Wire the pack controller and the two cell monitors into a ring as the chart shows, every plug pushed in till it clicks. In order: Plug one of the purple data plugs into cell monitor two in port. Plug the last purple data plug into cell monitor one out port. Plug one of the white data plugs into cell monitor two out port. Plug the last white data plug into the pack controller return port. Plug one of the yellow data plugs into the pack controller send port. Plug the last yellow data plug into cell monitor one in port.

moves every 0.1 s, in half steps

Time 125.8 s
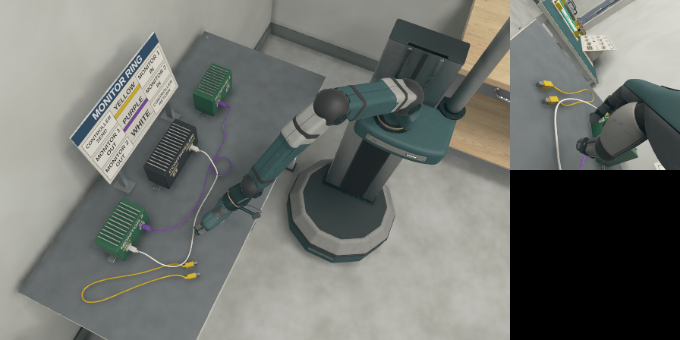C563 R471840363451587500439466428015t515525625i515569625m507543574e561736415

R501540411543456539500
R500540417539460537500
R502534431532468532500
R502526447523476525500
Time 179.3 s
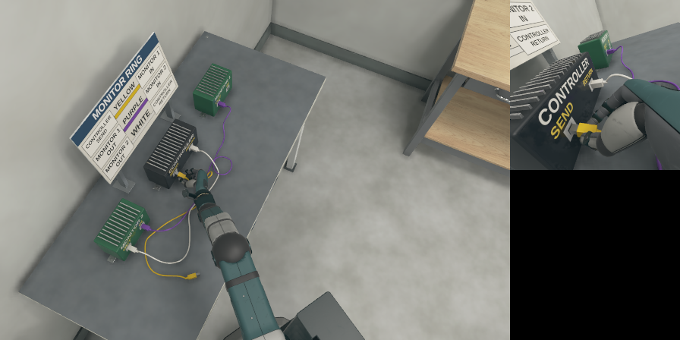C563 R448854421422550539547506588003t515534624i516559625m507545563e498761323

R494486499
R493490500
R490494500t506526490
hold
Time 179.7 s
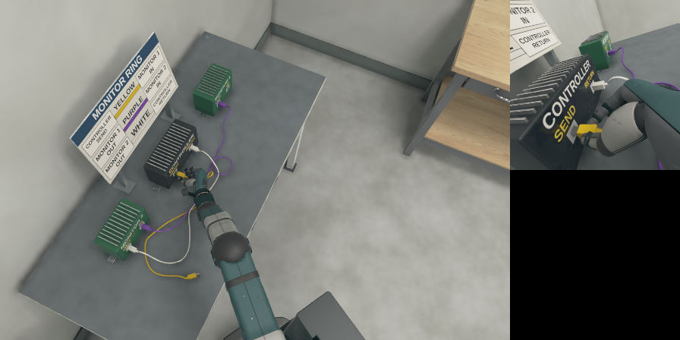C563 R448852421422550538547506588003t514534624i516559625m507545563e497759323

hold
Rt507528488i506471486
R493496500501500502500t507530487i506470485
Rt507530486i506470484
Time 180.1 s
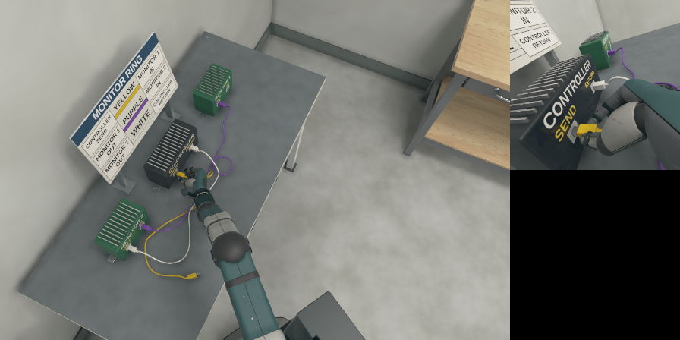C563 R448852421422550538547506588002t514534624i516559625m507545563e497759323

hold
R490496500
R486496501503498500500
R483496501
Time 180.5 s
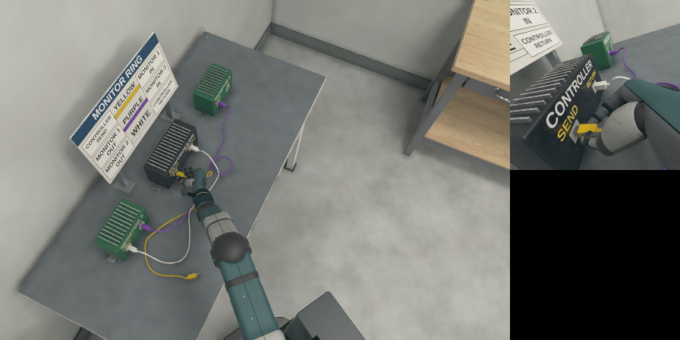C563 R447852421422549538547506588002t515535624i516559625m507545563e497760323

R483498501500498500500
R480496500
R478498501501498502500
R477498503501498502500
